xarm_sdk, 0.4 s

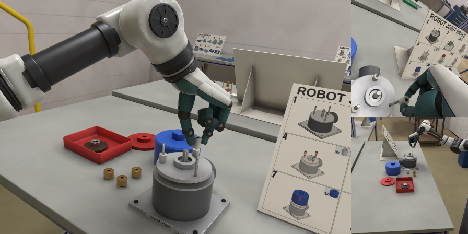R 495 -666 183, 0 0 -100, 86 -51 0, 3, tips 16 33 124, 16 58 126, 7 44 67, -10 41 60, -22 40 54. Base. Camera 80 -902 387, 77 54 -33, 60 -80 8
arm.set_servo_cartesian([494.7, -666.3, 183.4, 179.8, -0.2, 59.6])
arm.set_gripper_position(29)
arm.move_thumb(15.5, 33.1, 124.4)
arm.move_index(15.7, 58.5, 125.5)
arm.move_middle(6.5, 44.1, 67.1)
arm.move_ring(-10.0, 41.3, 59.5)
arm.move_little(-21.5, 40.5, 54.1)
base.move(0.0, 0.0, 0.0)

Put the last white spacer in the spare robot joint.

arm.set_servo_cartesian([499.8, -667.8, 170.3, 179.8, -0.2, 59.6])
arm.set_gripper_position(0)
arm.move_thumb(15.4, 35.2, 124.3)
arm.move_index(15.7, 55.7, 125.6)
arm.move_middle(6.5, 44.1, 70.0)
arm.move_ring(-10.0, 40.7, 63.0)
arm.move_little(-20.6, 39.2, 57.1)
base.move(-0.1, 0.0, 0.0)
